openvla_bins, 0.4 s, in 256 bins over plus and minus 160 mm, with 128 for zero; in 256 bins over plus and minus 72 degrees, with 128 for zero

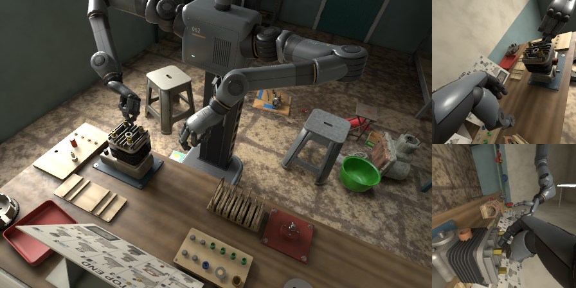R -317 -86 917, -9 100 2, 96 9 -27, 0, tips 15 53 117, 24 57 124, 6 45 72, -13 40 66. L -63 -9 817, -9 68 72, 86 -31 40, 47, tips 17 -15 124, 26 -78 125, 6 -78 125, -13 -40 66. Base. Camera 832, 9 -69 -72

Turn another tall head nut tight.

128 128 128 128 128 128 62 129 115 129 128 128 128 128 127 129 128 128 128 131 129 128 128 128 128 126 128 128 128 128 128 128 128 128 128 128 128 128 128 128 128
